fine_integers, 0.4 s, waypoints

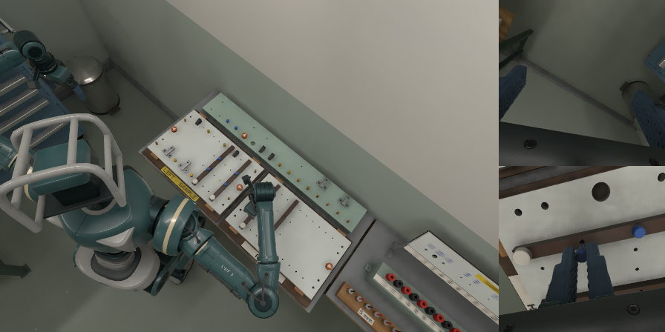R 225 -420 40, 1 0 -100, 93 -37 1, 12. L 339 362 195, 0 0 -100, 0 100 0, 110. Base. Camera -59 -402 1047, 40 6 -91, 34 -94 9
22543,-42023,4016,25940,17617,53,1152,33919,36185,19456,-2,31414,1,11000,0,0,0

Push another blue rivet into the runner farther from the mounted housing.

22535,-42016,2772,25939,17625,73,0,33923,36187,19456,-3,31412,4,11000,-4,8,0
